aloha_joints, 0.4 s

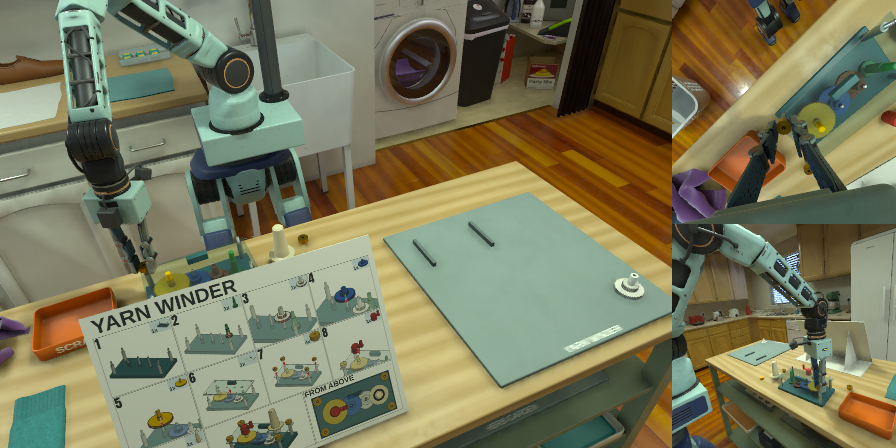R joints 71 41 45 104 -38 50 -162, 419 -294 88, 0 0 -100, 43 90 0, 23. Torso joints 380. Base. Camera 1272 -154 740, -75 25 -61, 36 93 -6
[1.235, 0.719, 0.789, 1.822, -0.655, 0.879, -2.828, 0.17, 0.380, 0.000, 0.000, 0.000]

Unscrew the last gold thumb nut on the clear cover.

[1.238, 0.719, 0.793, 1.824, -0.657, 0.879, -2.846, 0.27, 0.380, 0.000, 0.000, 0.000]
